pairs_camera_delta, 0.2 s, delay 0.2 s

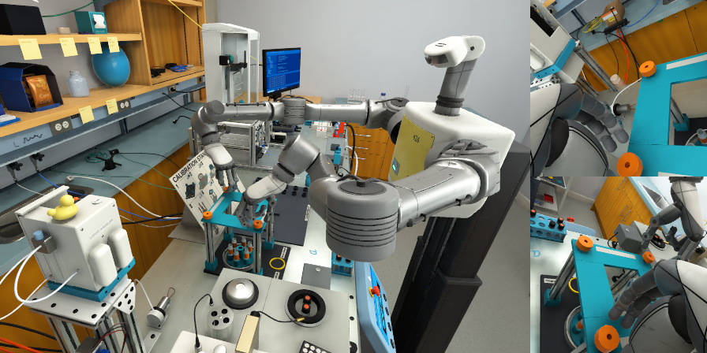R -135 30 985, -3 89 45, 59 38 -71, 39, tips 14 23 134, 26 78 135, 7 79 135, -11 43 71. L -23 124 814, -3 89 46, 94 -13 31, 39, tips 14 -23 134, 26 -79 135, 7 -78 135, -11 -43 71. Base. Camera 731, 3 -89 -46

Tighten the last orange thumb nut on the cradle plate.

R: position x=-1 y=+7 z=+4 grip=-15 thumb thumb_x=+1 thumb_y=+7 thumb_z=+0 index index_x=+0 index_y=-10 index_z=+0 middle middle_x=+0 middle_y=-9 middle_z=+0 ring ring_x=+0 ring_y=+0 ring_z=+0 | L: position x=+1 y=+5 z=+5 grip=-15 thumb thumb_x=+1 thumb_y=-8 thumb_z=+0 index index_x=+0 index_y=+9 index_z=+0 middle middle_x=+0 middle_y=+10 middle_z=+0 ring ring_x=+0 ring_y=+0 ring_z=+0 | base forward=+0 left=+0 turn_left=+0.0
